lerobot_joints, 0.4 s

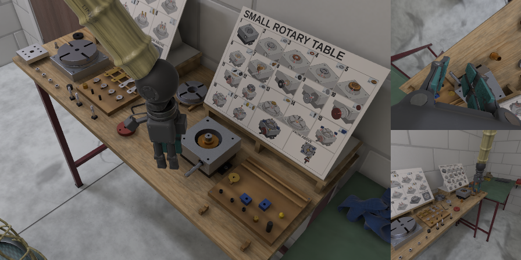R joints 143 3 -37 119 39 -31 -8, 570 -532 988, 5 -3 -100, 84 54 3, 38. Torso joints 655. Base. Camera 181 -946 1650, 53 45 -71, 65 -76 0
{"j1.pos": 143.2, "j2.pos": 3.3, "j3.pos": -36.8, "j4.pos": 118.6, "j5.pos": 38.9, "j6.pos": -31.3, "j7.pos": -8.3, "grip.pos": 34, "t1.pos": 654.8, "forward.pos": 0.0, "left.pos": 0.0, "turn_left.pos": 0.0}

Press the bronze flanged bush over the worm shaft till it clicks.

{"j1.pos": 141.0, "j2.pos": -0.8, "j3.pos": -39.2, "j4.pos": 118.9, "j5.pos": 44.0, "j6.pos": -35.9, "j7.pos": 5.2, "grip.pos": 34, "t1.pos": 654.8, "forward.pos": 0.1, "left.pos": 0.0, "turn_left.pos": 0.0}
